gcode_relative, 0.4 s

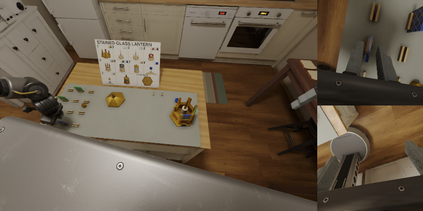R 403 -377 433, 0 0 -100, 0 -100 0, 110. L 259 652 84, -7 40 -91, 99 17 0, 22. Base. Head 15 59. Camera 115 17 750, 50 13 -86, 26 -97 0

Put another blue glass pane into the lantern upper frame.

T2 G91 G1 X0.0 Y-0.3 Z-22.2
